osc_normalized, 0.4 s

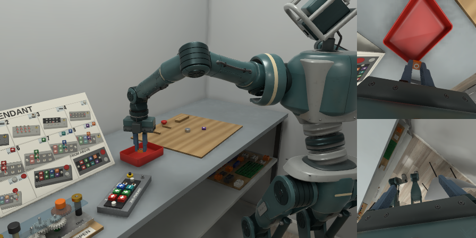R 358 -212 205, 0 0 -100, 0 -100 0, 110. L 133 646 73, 0 -1 -100, -33 -94 1, 20. Base. Camera -919 695 549, 93 -17 -33, -18 -98 0

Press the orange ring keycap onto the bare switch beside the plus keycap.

[0.000, 0.000, 0.000, 0.000, 0.000, 0.000, -1.00, -0.538, 0.198, -0.001, 0.005, -0.002, -0.071, 0.99, 0.000, 0.000, 0.000]
